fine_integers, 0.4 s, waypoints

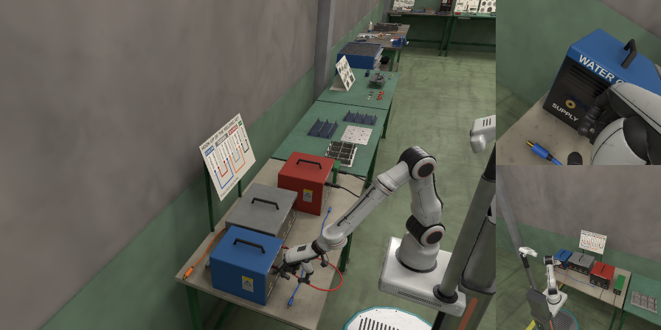R 514 325 89, 1 14 -99, 99 11 3, 16, tips 24 40 154, 24 93 157, 9 62 105, -14 57 94, -30 56 85. Base. Camera 198 1335 1318, 39 -76 -52, -90 -44 -3
51436,32467,8915,-20361,-22782,-1682,1638,2435,3983,15446,2446,9323,15654,922,6180,10506,-1369,5693,9354,-2988,5569,8459,0,0,0

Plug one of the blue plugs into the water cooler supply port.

51784,34473,3589,-19880,-23033,-1795,1640,2421,4036,15442,2442,9341,15643,921,6181,10519,-1377,5758,9305,-3022,5556,8437,-11,-4,0
